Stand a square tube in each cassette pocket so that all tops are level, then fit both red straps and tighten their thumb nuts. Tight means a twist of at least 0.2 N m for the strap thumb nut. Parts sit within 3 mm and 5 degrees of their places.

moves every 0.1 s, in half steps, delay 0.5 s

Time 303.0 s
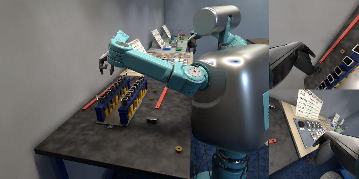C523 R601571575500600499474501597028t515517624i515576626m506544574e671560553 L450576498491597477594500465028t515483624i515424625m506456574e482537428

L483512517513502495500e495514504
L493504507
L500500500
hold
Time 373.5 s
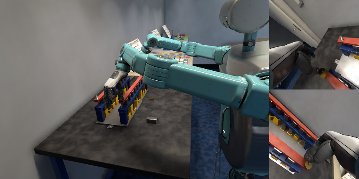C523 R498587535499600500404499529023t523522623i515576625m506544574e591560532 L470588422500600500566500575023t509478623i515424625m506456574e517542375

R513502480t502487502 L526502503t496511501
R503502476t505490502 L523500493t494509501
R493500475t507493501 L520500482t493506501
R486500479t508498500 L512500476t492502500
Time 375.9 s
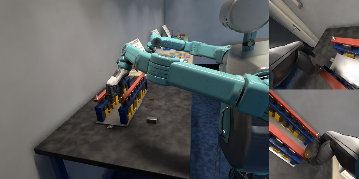C523 R504588537499600501404499529031t509515624i515576625m506544574e597560535 L472588429500600500566500575030t521484625i515424625m506456574e520542382

R487498479t503506500 L512500478t497495500
R481500485t503507500 L503500476t498494499
R477500494t502508500 L493500477t500493499
R476502505t501510499 L484500480t501493499
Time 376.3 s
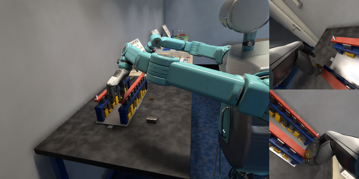C523 R504588536499600500404499529035t514511625i515576625m506544574e598560535 L473588429500600500566500575033t516488625i515424625m506456574e520542381

R477502513t499511499 L477502486t503492499
R483500522t497511499 L474502495
R493502527t495508499 L474502503t506493500
R503500530t493507499 L477500515t508496501
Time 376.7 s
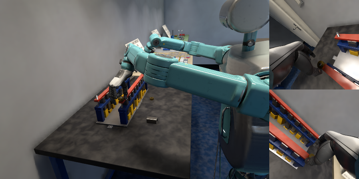C523 R502588532500600500404500529035t517511625i515576625m506544574e595560534 L476588425500600500566500575032t512487624i515424625m506456574e517541376

R513502532t491503499 L484502523t509499501
R521502521t491498500 L496502528t507503501
R526504511t493493501 L506502527t506506501
R527504498499500498500t495490502 L515502523500500500500t503508501
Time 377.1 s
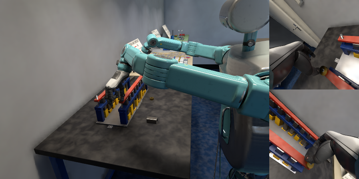C523 R498588533500600500404500529027t522518624i515576625m506544574e591560533 L472588422500600500566500575026t509481623i515424625m506456574e516541374

R524504491t498487502 L522502517t500510501
R517502480t501486502 L524500505t496510501
R512502476t503484502 L524500497t495508501
R502502472t506482502 L521500486t493505500
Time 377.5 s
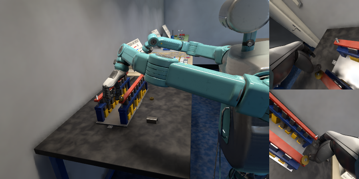C523 R500588538499600500404499529017t514529622i515576625m506544574e593559533 L469588426500600500566500575019t518474623i515424625m506456574e518542379

R493502471t509481502 L514498477t494501500
R481500478t512491501 L503500474t495499500
R475502493t509498501 L493502477t496496500
R476502505t506502500 L486500481t498493499
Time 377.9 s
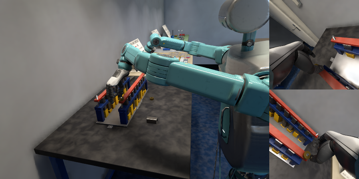C523 R504588537500600501404499529018t506528622i515576625m506544574e597560534 L473588429500600500566500575029t521484625i515424625m506456574e520542381

R481500512t503505500 L479500485t500492499
R487500519t500508500 L473500493t502490499
R493500525t497511500 L471502502t505490500
R500500527t496514500 L475502514t508490500
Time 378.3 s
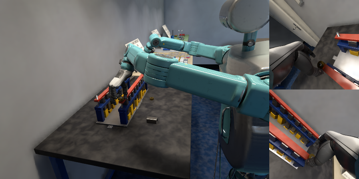C523 R502588532500600500404500529038t515507625i515576625m506544574e595560534 L476588424500600500566500575036t514491625i515424625m506456574e517541376

R507500529t494517500 L480502523t512492500
R514502527t491520500 L490502530t514496501
R521502523t487522499 L501504533t512503501
R523502514t484522499 L512504528t507507502
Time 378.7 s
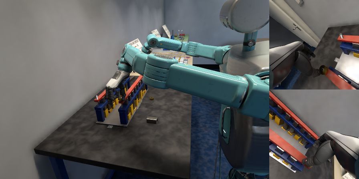C523 R499588533500600500404500529041t524504624i515576625m506544574e591560532 L472588422501600500566500575032t506487623i515424625m506456574e516541374

R523502508t481521498 L521504521t503509502
R517502501t479518498 L524502512t499511502
R514500498t478514497 L526502505t496511501
R518500499t479511497 L528500511t494513501
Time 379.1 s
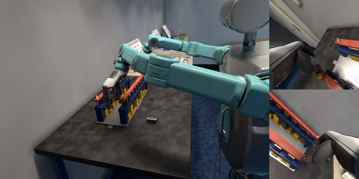C523 R500588535500600500404500529040t532506624i515576625m506544574e593560533 L469588424500600500566500575018t515473623i515424625m506456574e518542379

R528498502t478508497 L529500521t489513501
R528496509t476505497 L520498519t488508500
R518498511t477501497 L508498512t494499500
Rt487500497 Lt497495500
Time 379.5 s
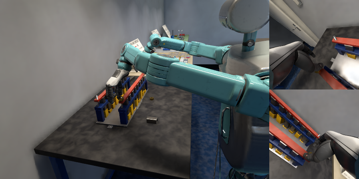C523 R503588533500600500404500529024t527522624i515576625m506544574e596560534 L472588428500600500565500576021t526475624i515424625m506456574e519542381

Rt508491503 Lt500495500
Rt513490504
Rt514492503
Rt508496501 Lt500499500
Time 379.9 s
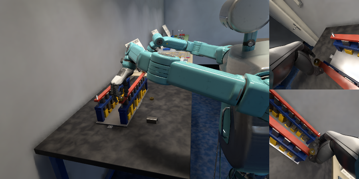C523 R508588533500600500405500530017t505528622i515576625m506544574e600560535 L477588431500600500566500575034t516489625i515423625m506456574e520542382

hold
Rt502503500i500498500
R500500500500496500500t501505500i500495500 L502500499500512500500
R500500500500492500500t500505500 L501500498500524500500
